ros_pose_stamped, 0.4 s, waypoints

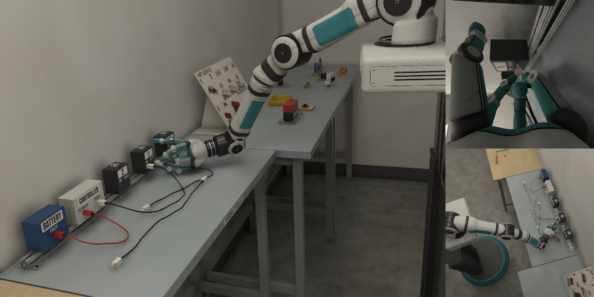R 802 -103 48, 85 52 -12, -47 64 -61, 68, tips 0 -91 147, -13 4 122, 9 11 148, 13 -17 92, -13 0 147. Base. Camera 179 1300 610, 27 -91 -33, -96 -26 -7
pose: {position: {x: 0.8016, y: -0.1028, z: 0.0484}, orientation: {x: -0.423, y: 0.616, z: -0.036, w: 0.663}}
gripper: {position: 0.0683}
thumb: {thumb_x: 0.0000, thumb_y: -0.0912, thumb_z: 0.1465}
index: {index_x: -0.0131, index_y: 0.0040, index_z: 0.1225}
middle: {middle_x: 0.0088, middle_y: 0.0111, middle_z: 0.1481}
ring: {ring_x: 0.0126, ring_y: -0.0170, ring_z: 0.0924}
little: {little_x: -0.0130, little_y: 0.0004, little_z: 0.1467}
base: {forward: 0.0000, left: 0.0000, turn_left: 0.000}

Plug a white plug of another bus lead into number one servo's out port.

pose: {position: {x: 0.8005, y: -0.1037, z: 0.0444}, orientation: {x: -0.423, y: 0.616, z: -0.036, w: 0.664}}
gripper: {position: 0.0531}
index: {index_x: -0.0144, index_y: 0.0043, index_z: 0.1209}
middle: {middle_x: -0.0002, middle_y: 0.0039, middle_z: 0.1422}
ring: {ring_x: 0.0126, ring_y: -0.0167, ring_z: 0.0931}
little: {little_x: -0.0041, little_y: 0.0059, little_z: 0.1408}
base: {forward: 0.0000, left: -0.0002, turn_left: 0.000}
